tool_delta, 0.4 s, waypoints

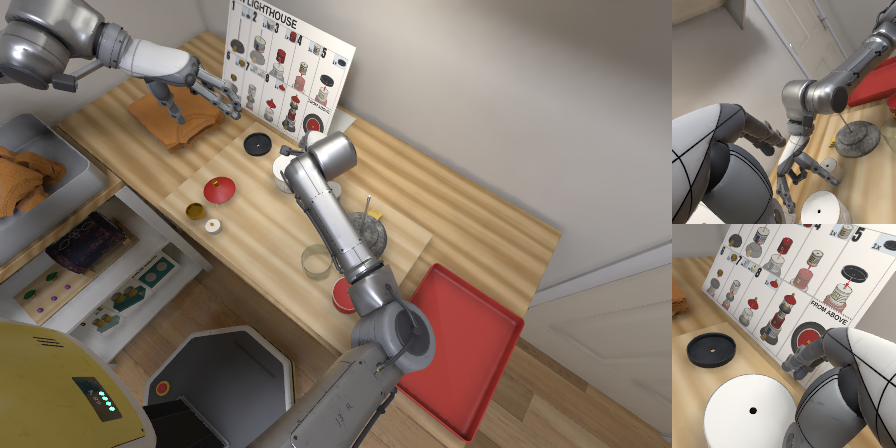R -72 649 490, -39 92 4, 12 0 99, 104, tips 9 -10 133, 26 112 135, 6 113 135, -11 43 71. L -235 438 439, 27 96 0, -96 27 0, 104, tips 9 10 133, 26 -112 135, 6 -113 135, -11 -43 72. Base. Camera 1537, 3 90 44, 100 -3 0

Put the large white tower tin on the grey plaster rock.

R516500531500500500500t500502501i500499500m500500500r500500501 L500500500t500500500m500500500r500500501 B500500500
